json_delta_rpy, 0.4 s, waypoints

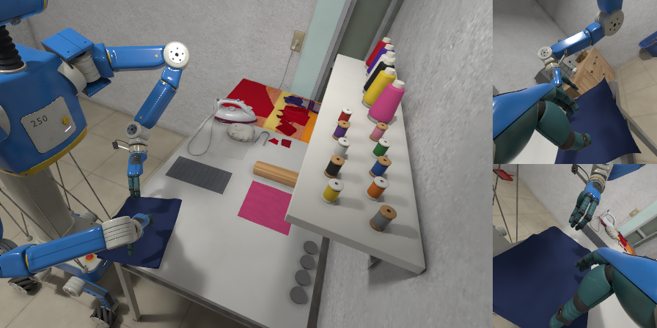R 487 -123 55, 0 0 -100, -9 100 0, 96, tips 15 -11 123, 21 104 125, 4 104 125. L 378 29 80, 18 -30 -94, -48 81 -34, 50, tips 15 -14 124, 21 -79 125, 4 -80 125. Base. Camera 844 -542 917, -10 73 -68, 94 29 16

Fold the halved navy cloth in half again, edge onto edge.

{"right": {"position": {"x": -6.0, "y": 32.6, "z": -5.0}, "rotation": {"roll": 0.0, "pitch": 0.0, "yaw": -1.3}, "thumb": {"thumb_x": 0.2, "thumb_y": -0.6, "thumb_z": -0.1}, "index": {"index_x": -0.4, "index_y": 1.0, "index_z": -0.4}, "middle": {"middle_x": 0.1, "middle_y": 0.2, "middle_z": 0.0}}, "left": {"position": {"x": -32.0, "y": -52.9, "z": -3.1}, "rotation": {"roll": -10.3, "pitch": -6.5, "yaw": 13.0}, "thumb": {"thumb_x": 0.1, "thumb_y": 0.8, "thumb_z": 0.5}, "index": {"index_x": 0.0, "index_y": 0.1, "index_z": 0.0}, "middle": {"middle_x": 0.0, "middle_y": -0.5, "middle_z": 0.0}}, "base": {"forward": -0.1, "left": 0.7, "turn_left": 0.0}}
